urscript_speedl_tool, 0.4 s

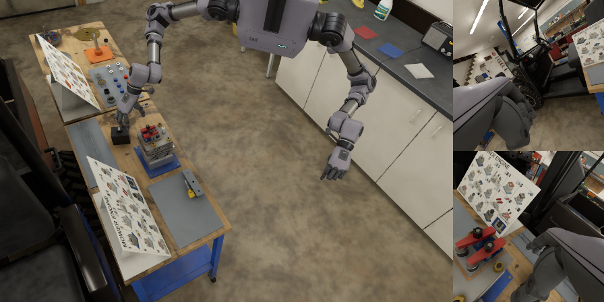R -324 1061 980, 15 99 1, -66 11 -74, 84, tips 15 -1 125, 25 97 127, 5 99 126, -15 98 121, -39 97 106. L 482 1011 688, -23 94 -27, 35 34 87, 0, tips 21 -44 80, 20 -47 125, 5 -44 74, -11 -40 66, -27 -37 60. Base. Camera 1256, 7 78 62, 100 -9 0

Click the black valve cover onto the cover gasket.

speedl(in_tool([-0.090, 0.093, 0.041, 0.09, -0.07, -0.61]), a=5) # right
rq_move(29) # right
set_thumb([0.000, -0.021, -0.002]) # right
set_index([-0.002, 0.000, -0.001]) # right
set_middle([0.000, 0.000, 0.000]) # right
set_ring([0.000, 0.000, 0.000]) # right
set_little([-0.001, 0.000, -0.001]) # right
speedl(in_tool([0.000, 0.000, 0.000, 0.00, 0.00, 0.00]), a=5) # left
rq_move(255) # left
set_thumb([0.000, 0.000, 0.000]) # left
set_index([0.000, 0.000, 0.000]) # left
set_middle([0.000, 0.000, 0.000]) # left
set_ring([0.000, 0.000, 0.000]) # left
set_little([0.000, 0.000, 0.000]) # left
set_base([0.000, 0.000, 0.000])
